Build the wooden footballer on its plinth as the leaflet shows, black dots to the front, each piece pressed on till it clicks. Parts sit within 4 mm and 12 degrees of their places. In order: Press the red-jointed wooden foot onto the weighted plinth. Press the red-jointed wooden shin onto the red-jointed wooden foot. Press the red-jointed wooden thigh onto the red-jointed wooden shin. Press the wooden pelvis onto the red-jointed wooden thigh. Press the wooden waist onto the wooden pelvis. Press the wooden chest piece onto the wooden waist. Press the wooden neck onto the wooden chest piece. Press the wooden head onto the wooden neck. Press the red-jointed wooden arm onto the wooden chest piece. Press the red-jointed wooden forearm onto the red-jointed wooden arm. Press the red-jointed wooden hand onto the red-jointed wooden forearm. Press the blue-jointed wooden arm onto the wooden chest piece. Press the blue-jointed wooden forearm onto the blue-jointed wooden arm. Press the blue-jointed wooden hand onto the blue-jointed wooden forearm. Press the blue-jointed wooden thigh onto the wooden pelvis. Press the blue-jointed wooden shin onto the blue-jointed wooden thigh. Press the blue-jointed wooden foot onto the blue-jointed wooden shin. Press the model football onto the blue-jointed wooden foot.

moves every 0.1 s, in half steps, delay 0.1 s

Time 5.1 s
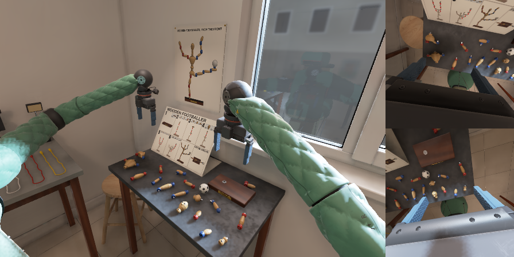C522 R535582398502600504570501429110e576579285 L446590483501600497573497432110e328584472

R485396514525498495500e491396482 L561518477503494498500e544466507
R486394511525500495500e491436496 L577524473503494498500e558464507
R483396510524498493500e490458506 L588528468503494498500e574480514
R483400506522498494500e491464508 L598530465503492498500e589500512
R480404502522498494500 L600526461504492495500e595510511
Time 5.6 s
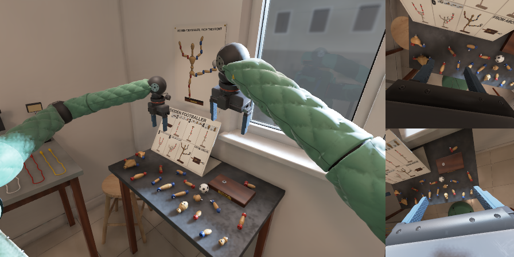C522 R530554401509596525572511432110e574554280 L465597476502600500576498436072e339575473

R481418500517498494500 L599526459504492495500e597510507
R484442496512498497500 L596528461505492497500
R491466496508498498500 L598528465505492497500
L601528465505492497500
L602532464504492495500
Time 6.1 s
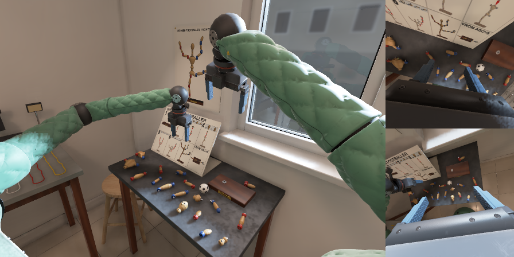C522 R527538402512592536574516434110e572547280 L492605466505600504581498442072e364576475

L601532465504492495500e601512489
L601532463505492497500
R498496497 L599526464505492497500
L601530463505492497500
L601530465504492495500
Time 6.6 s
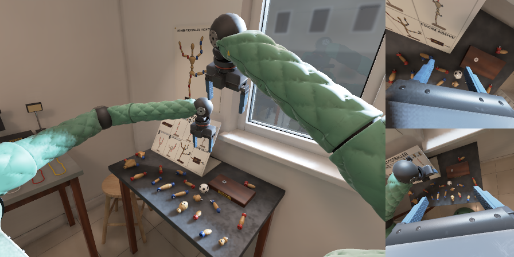C522 R527538401512592536574516434110e572547280 L520614457507599508586498448072e390579471

L595532464504492495500e600518468
L594536462505492497500e599514464
L596538461505492497500e603514457
L600538461504492495500
L599536464504492495500
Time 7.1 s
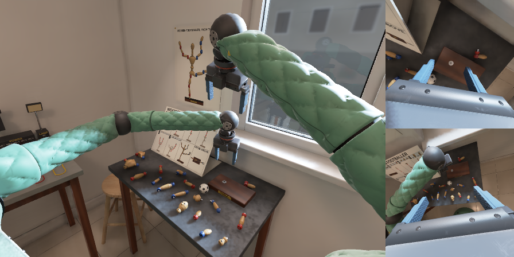C522 R527538401512592536574517434110e572546280 L547625446508599512589498455072e416582462

L594538469505492497500
L584538473505492497500
L570534481504494495500e572520450
L553530487502496496500e560516457
L534526491502496496500
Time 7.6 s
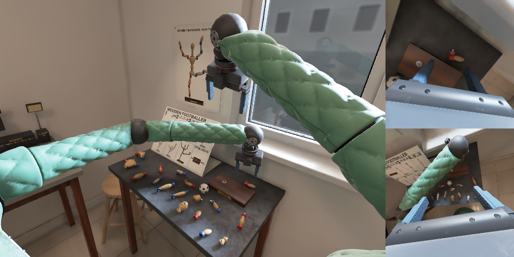C522 R527538401512592536574517434110e572546280 L570635439509598516592497461072e438586448

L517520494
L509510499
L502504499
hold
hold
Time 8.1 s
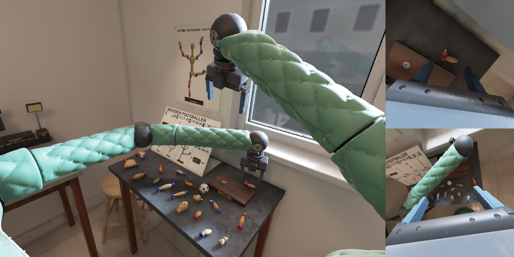C522 R527538401512592537574517434110e572546280 L574640438510598517593497463072e443588444

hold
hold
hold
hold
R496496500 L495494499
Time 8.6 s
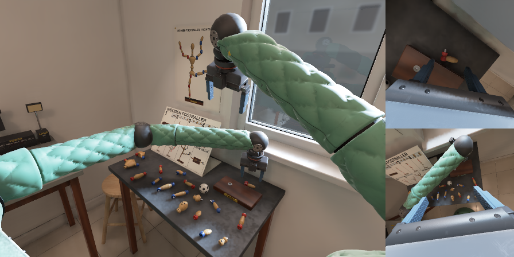C522 R527538401512592537574517434110e572546280 L574640438510598517593497462072e443588444

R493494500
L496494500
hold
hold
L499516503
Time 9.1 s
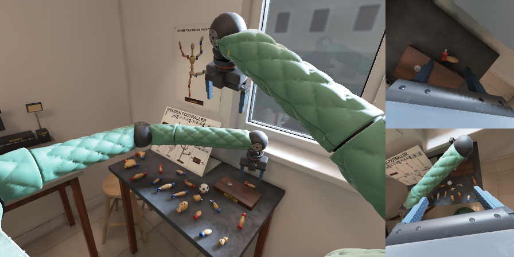C522 R527538401512592537574517434110e572546280 L574639438511598517593496462072e442588445

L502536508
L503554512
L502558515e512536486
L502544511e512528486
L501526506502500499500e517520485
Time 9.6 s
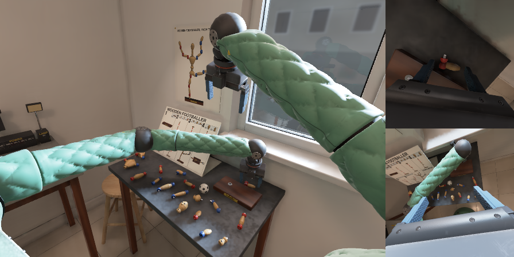C522 R527538401512592536574517434110e572546280 L575650440510598517593497463072e443594444

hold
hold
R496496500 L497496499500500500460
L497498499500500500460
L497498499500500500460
